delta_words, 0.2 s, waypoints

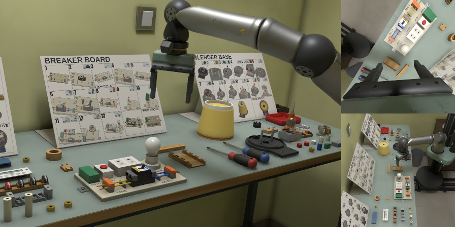R 24 279 1180, -1 100 0, -98 -1 19, 88. Camera 500, 2 27 96, 100 -9 0

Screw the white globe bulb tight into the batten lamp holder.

done
